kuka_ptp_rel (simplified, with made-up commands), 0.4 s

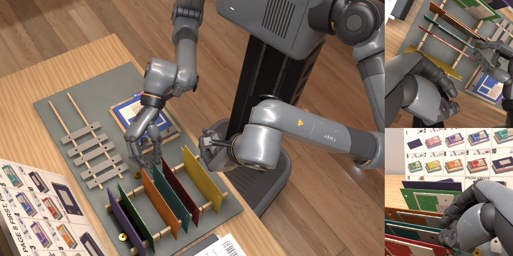R joints -6 13 -36 121 -7 -53 74, 509 -14 132, 24 66 -71, 95 -32 2, 7, tips 17 35 124, 25 59 125, 6 59 125, -13 40 67. L joints 30 57 -23 125 99 -92 111, 432 85 257, -50 -79 -36, -34 -20 92, 5, tips 17 -36 124, 24 -58 124, 6 -58 124, -14 -58 121. Torso joints 728. Camera 903 357 1091, -47 -31 -83, -63 77 6

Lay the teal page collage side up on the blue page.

R: PTP_REL {A1 0.36, A2 -1.08, A3 -0.48, A4 -2.22, A5 -1.06, A6 1.27, A7 0.37}
R: GRIP(6.8)
